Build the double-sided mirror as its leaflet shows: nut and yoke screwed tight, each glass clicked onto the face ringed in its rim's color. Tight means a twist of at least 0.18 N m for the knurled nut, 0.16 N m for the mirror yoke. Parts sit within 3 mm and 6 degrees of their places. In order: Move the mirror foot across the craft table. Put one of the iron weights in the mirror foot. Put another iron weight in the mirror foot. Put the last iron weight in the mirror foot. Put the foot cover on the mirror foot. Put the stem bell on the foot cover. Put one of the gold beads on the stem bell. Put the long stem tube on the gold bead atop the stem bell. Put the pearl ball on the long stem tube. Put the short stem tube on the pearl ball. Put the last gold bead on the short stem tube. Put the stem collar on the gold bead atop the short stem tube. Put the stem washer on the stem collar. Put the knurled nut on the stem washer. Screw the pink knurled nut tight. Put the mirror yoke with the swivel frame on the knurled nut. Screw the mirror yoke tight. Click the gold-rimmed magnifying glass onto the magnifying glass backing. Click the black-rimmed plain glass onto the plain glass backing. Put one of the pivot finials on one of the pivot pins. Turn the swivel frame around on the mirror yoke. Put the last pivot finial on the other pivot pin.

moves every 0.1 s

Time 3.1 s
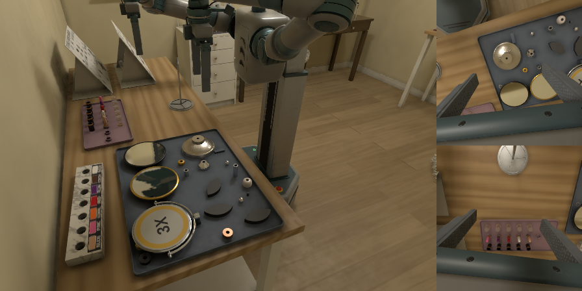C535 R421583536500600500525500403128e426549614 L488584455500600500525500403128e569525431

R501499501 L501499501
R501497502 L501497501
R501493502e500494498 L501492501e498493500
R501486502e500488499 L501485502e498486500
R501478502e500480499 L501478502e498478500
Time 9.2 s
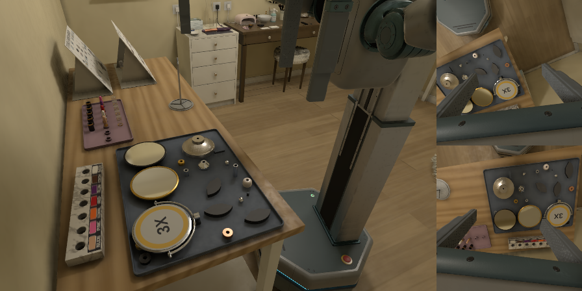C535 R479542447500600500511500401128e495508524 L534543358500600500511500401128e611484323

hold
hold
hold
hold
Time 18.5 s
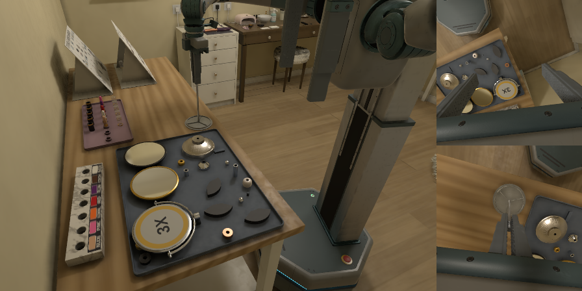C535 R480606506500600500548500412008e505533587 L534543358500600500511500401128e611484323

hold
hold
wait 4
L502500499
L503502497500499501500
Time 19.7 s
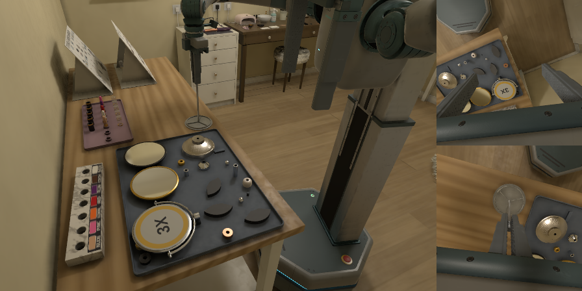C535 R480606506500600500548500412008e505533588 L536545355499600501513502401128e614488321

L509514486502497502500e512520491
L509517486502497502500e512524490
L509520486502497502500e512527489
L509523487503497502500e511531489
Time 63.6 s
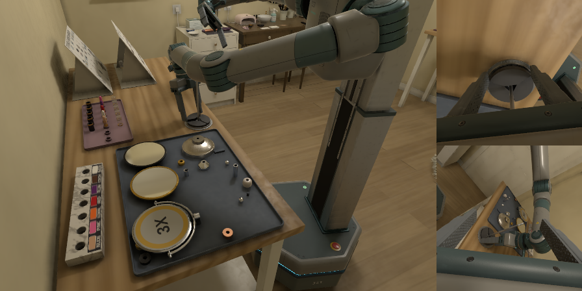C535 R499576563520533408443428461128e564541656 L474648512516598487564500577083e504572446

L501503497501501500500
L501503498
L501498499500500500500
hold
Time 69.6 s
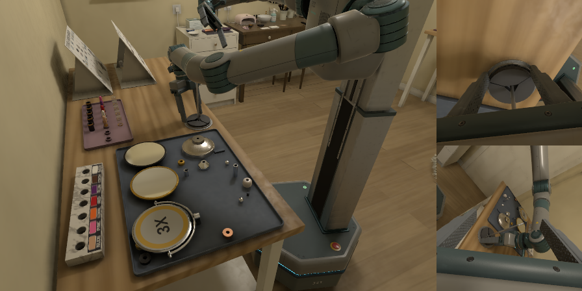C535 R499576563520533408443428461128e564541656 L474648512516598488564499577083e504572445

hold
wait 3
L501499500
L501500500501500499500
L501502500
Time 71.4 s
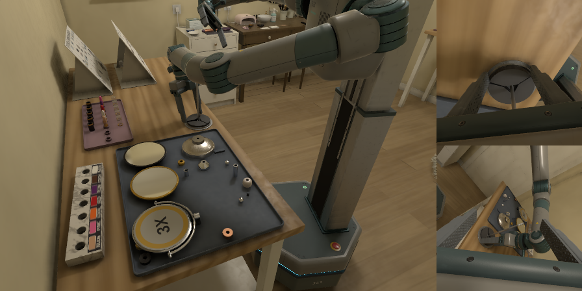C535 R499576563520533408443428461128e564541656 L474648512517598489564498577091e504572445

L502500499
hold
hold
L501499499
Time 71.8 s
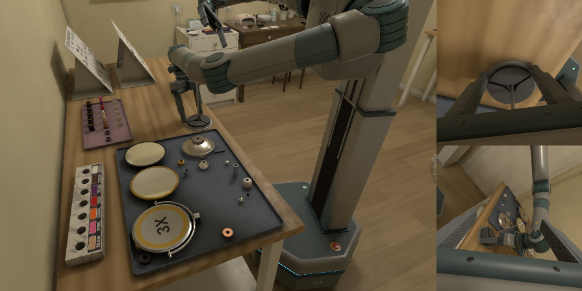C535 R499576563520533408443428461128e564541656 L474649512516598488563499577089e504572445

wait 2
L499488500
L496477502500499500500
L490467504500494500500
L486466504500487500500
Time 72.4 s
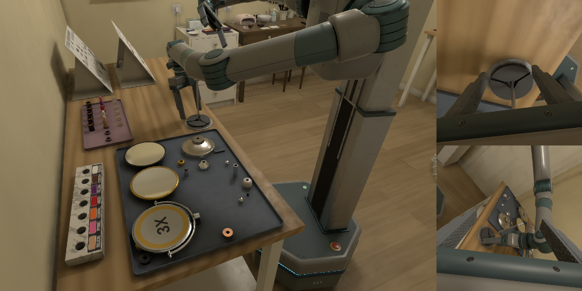C535 R499576563520533408443428461128e564541656 L472643512516598489562499578089e503569446

L486472497500475500500
L489480489500465500500
L493489482500458500500
L496495479500456500500
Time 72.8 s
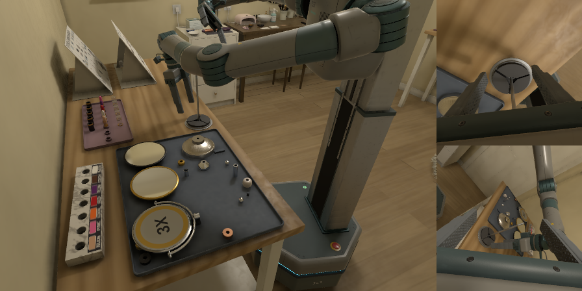C535 R499576563520533408443428461128e564541656 L468635510519598495530499595089e501566442

L499498479500455500500
L501499479500455500500
L504499479501455500500
L507500479501455500500
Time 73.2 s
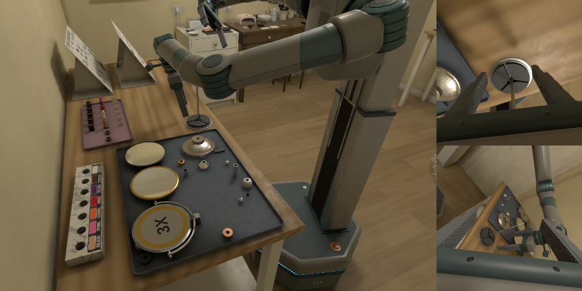C535 R499576563520533408443428461128e564541656 L467635503519598506478499597089e502570428

L509499480500455499500e510519462
L512499481500455499500
L514499483500456499500
L516499481500459500496
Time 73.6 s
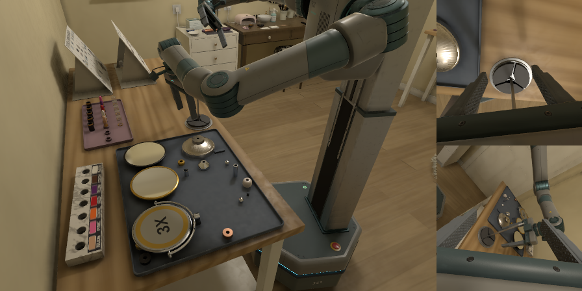C535 R499576563520533408443428461128e564541656 L471635497513598515431498573089e506576414

L519498468497474502500
L520497454493492505490
L517496448485510511500
L513496450479521517490
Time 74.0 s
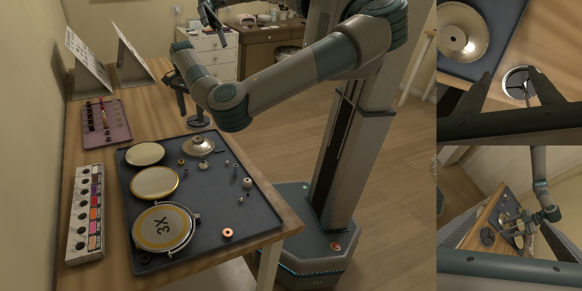C535 R499576563520533408443428461128e564541656 L477635484505599510419498559075e510577401

L509496457476527521500
L506495461476529524497
L505494463478529526500
L505493464480528528500e497471483
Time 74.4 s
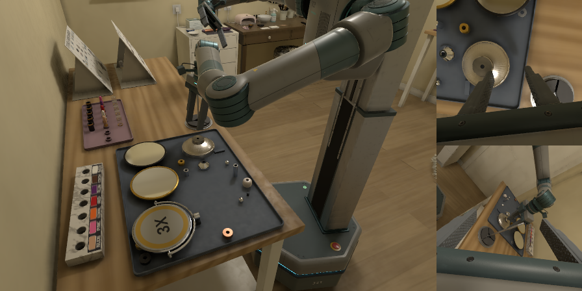C535 R499576563520533408443428461128e564541656 L479633470476596486443498582062e509570396

L506493463484524526500e500471478
L507493464488520522500
L508501471493513513500
L508509480
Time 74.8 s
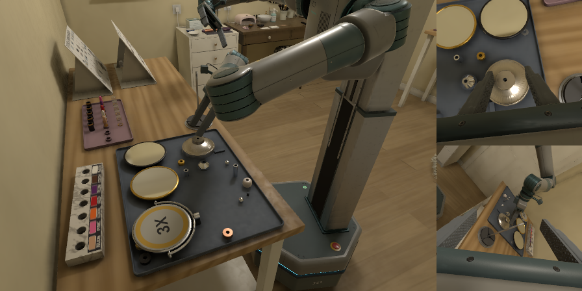C535 R499576563520533408443428461128e564541656 L481632459447583481466499594062e511563388

L505511489
L503507495
hold
hold
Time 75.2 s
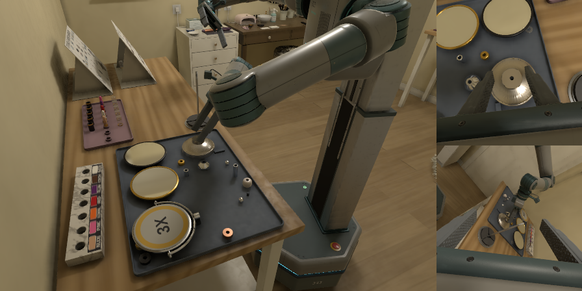C535 R499576563520533408443428461128e564541656 L482635456446582481467500594062e512565385

hold
L500503500
L498508502
L499512502
L500513501
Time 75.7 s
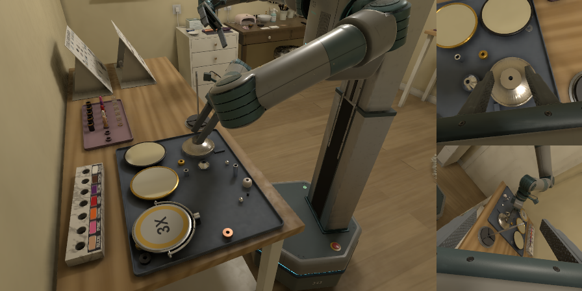C535 R499576563520533408443428461128e564541656 L481637457446582481467500594062e512566386

L501510500
L501505499
hold
hold
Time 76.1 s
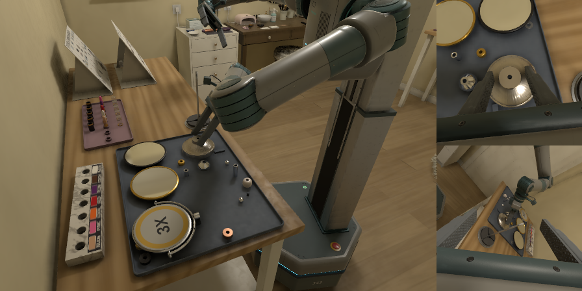C535 R499576563520533408443428461128e564541656 L481640457446582481467500594062e513568386

L501499499500500501460
L501499499500500501460
L501499499500500500460
L501499499501500500490
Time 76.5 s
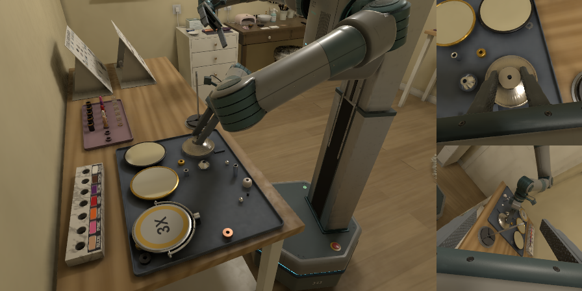C535 R499576563520533408443428461128e564541656 L481640457446582481467500594045e513568386

L501497500501500500490
L501486500500500500490e496489500
L501471500500500500500e494480500
L500454503500503500500e492469498
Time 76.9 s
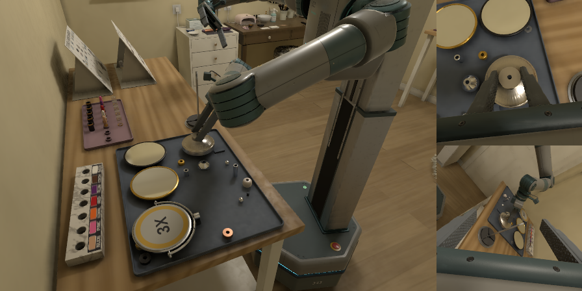C535 R499576563520533408443428461128e564541656 L481634457446582482467500595045e512565386

L501444507500507500500e492462498
L500439513500511500500e492459499
L500438519500514500500e492456501
L500439525500517500500e493457504
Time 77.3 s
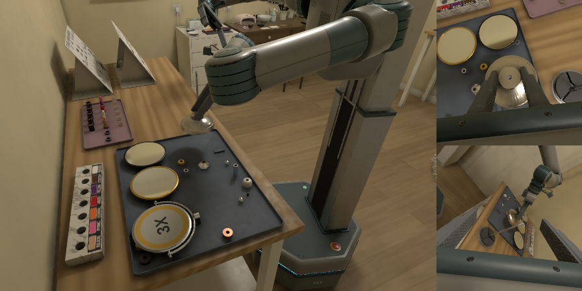C535 R499576563520533408443428461128e564541656 L481614462444582489480500598045e509552385

L500440530500519500500e493455507
L499441531500520501500e494457506
L499443532500520501500e497457504
Re498501499 L500443533500521500500e499459505
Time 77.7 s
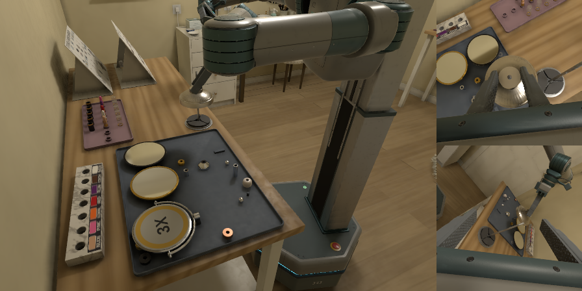C535 R499576563520533408443428461128e564541656 L480595473442582502503500600045e507537387

L500445535500521500500e499462506
L499450542500522500500e497467513
L499462550501521500500e493478522
L498475558501519500500e489486533
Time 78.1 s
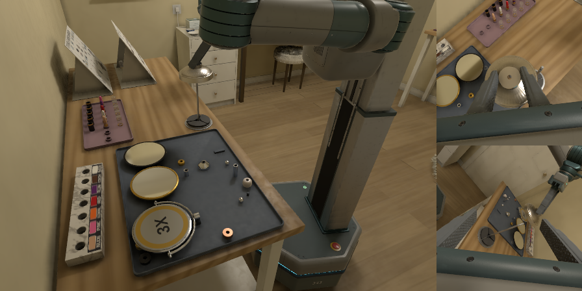C535 R499576563520533408443428461128e564541656 L480579488445582516528500596045e506525392

L498487561501517501500
L499503553500513501500
L500514540500509501500
L501522523501505500500
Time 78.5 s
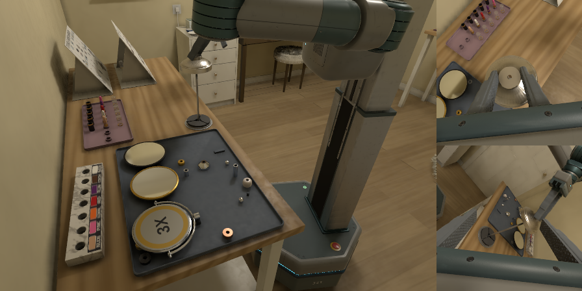C535 R499576563520533408443428461128e564541656 L479580505448582523542501591045e502525404

L501523510
L501516502
hold
hold
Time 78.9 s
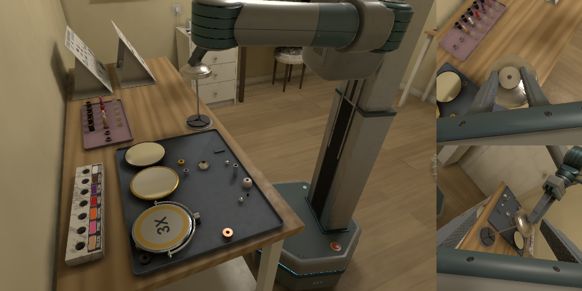C535 R499576563520534408443428461128e564541656 L478585507448582525543500590045e501530406

hold
hold
hold
L501500499
L501502499
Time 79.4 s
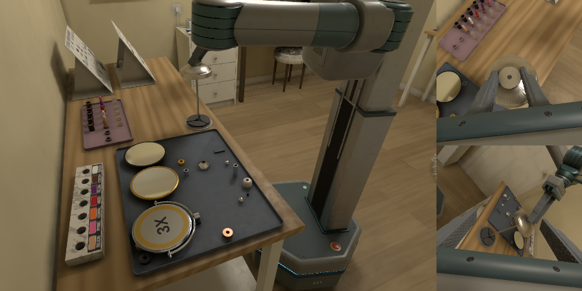C535 R499576563520533408443428461128e564541656 L479586507448582525543500590045e501530406

L502504500
L502505500
L502505500
L502504500
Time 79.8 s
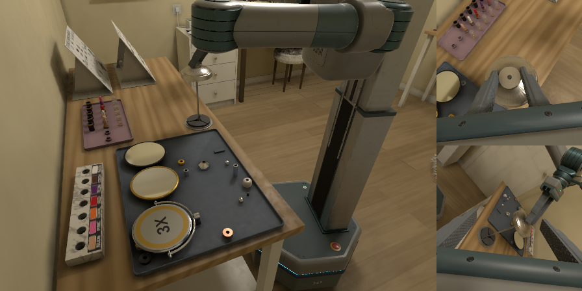C535 R499576563520533408443428461128e564541656 L479588507448582525543500590045e501531406

L502504500
L501504499
L501503499
L501502499
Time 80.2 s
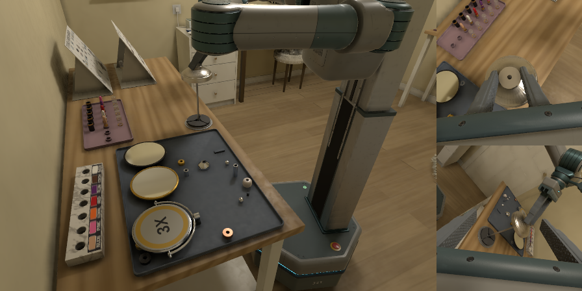C535 R499576563520533408443428461128e564541656 L479589507448582525543500590045e501533407

hold
hold
hold
L501511499e500505502
Re498501499 L501524499
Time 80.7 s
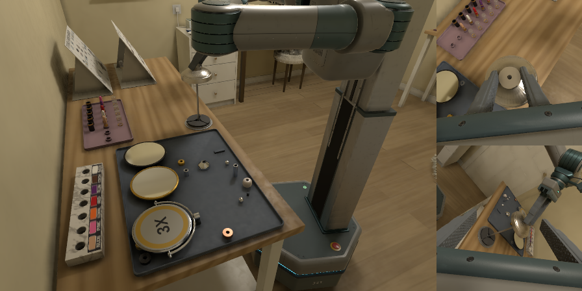C535 R499576563520533408443428461128e564541656 L479590507448582525543500590045e501533407

L501536498
L501539498
L501543498
L501544498
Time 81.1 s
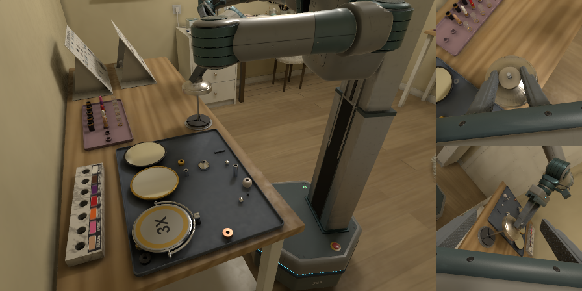C535 R499576563520533408443428461128e564541656 L479604507448582525543500590045e501542407

L501543499
L501543499e503531502
L501542500e503528502
L501542500
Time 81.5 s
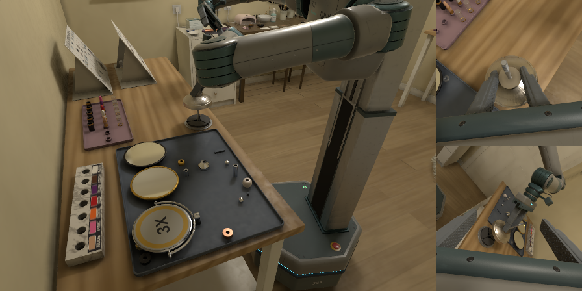C535 R499576563520533408443428461128e564541656 L479619507448582525543500590045e502553407

L501542500
L501542500
L501537500e506526502
L501530499e505519502
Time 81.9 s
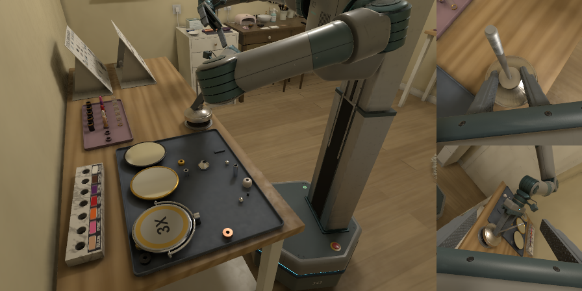C535 R499576563520534408443428461128e564541656 L479633507448582525543500590045e504564407

L501521499
L501514499
L501508499
hold
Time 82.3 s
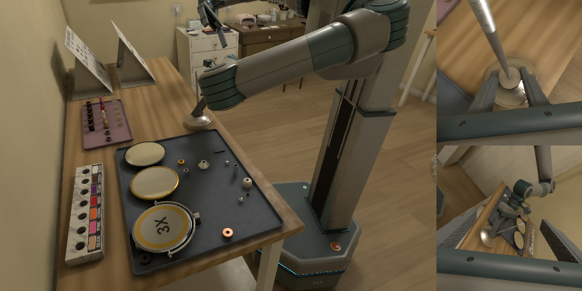C535 R499576563520533408443428461128e564541656 L478640507448582525543500590045e505567408

hold
hold
L501499499500500500515
hold
